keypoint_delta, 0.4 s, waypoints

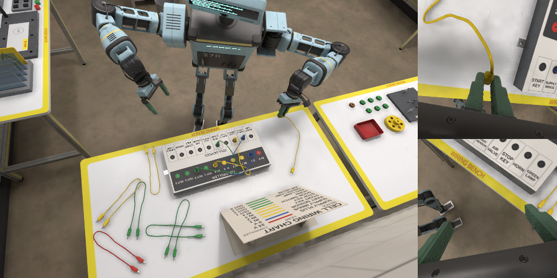R -167 842 627, 44 88 -17, -37 0 -93, 110. L 438 923 640, -13 95 -28, -93 -22 -31, 12. Base. Camera 1056, 6 88 46, 100 -7 0

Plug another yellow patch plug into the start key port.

R500500500 L416511499515473440496464420 B500500500
